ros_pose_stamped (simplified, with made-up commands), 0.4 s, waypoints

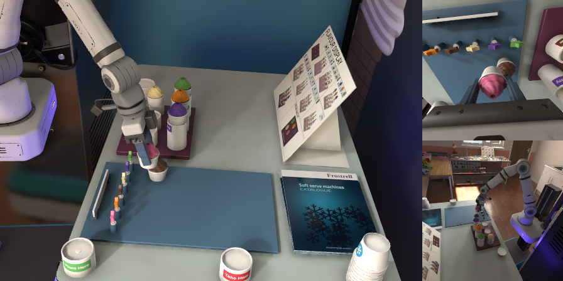R 477 -282 113, 25 -4 -97, 14 99 0, 53. Camera 495 -1275 853, 11 81 -57, 99 -10 6
pose: {position: {x: 0.4772, y: -0.2815, z: 0.1126}, orientation: {x: 0.070, y: 0.989, z: -0.009, w: 0.129}}
gripper: {position: 0.0525}

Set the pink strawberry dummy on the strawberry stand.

pose: {position: {x: 0.4809, y: -0.1303, z: 0.1289}, orientation: {x: 0.070, y: 0.989, z: -0.007, w: 0.129}}
gripper: {position: 0.0475}
